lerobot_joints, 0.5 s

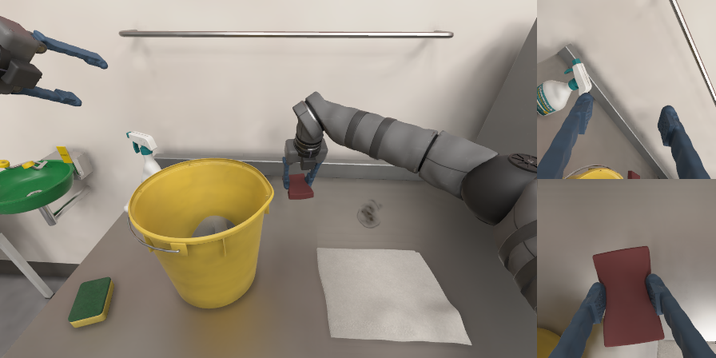R joints 95 14 -90 65 -127 91 -165, 725 -44 156, 37 7 -93, 18 -98 0, 49. L joints 139 75 -107 112 -123 68 69, 603 399 461, 91 -8 -41, 26 -67 70, 80. Head 3 33. Camera 109 5 567, 83 5 -55, 6 -100 0
{"right_j1.pos": 95.1, "right_j2.pos": 14.3, "right_j3.pos": -90.4, "right_j4.pos": 65.5, "right_j5.pos": -127.3, "right_j6.pos": 90.8, "right_j7.pos": -164.7, "right_grip.pos": 39, "left_j1.pos": 139.0, "left_j2.pos": 75.4, "left_j3.pos": -107.5, "left_j4.pos": 111.9, "left_j5.pos": -122.9, "left_j6.pos": 68.2, "left_j7.pos": 69.2, "left_grip.pos": 65, "pan.pos": 3.4, "tilt.pos": 33.3}

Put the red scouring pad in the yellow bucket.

{"right_j1.pos": 108.6, "right_j2.pos": 6.8, "right_j3.pos": -91.0, "right_j4.pos": 57.6, "right_j5.pos": -123.1, "right_j6.pos": 104.6, "right_j7.pos": -165.8, "right_grip.pos": 38, "left_j1.pos": 139.0, "left_j2.pos": 75.4, "left_j3.pos": -107.5, "left_j4.pos": 111.9, "left_j5.pos": -122.9, "left_j6.pos": 68.2, "left_j7.pos": 69.2, "left_grip.pos": 65, "pan.pos": 3.4, "tilt.pos": 33.3}
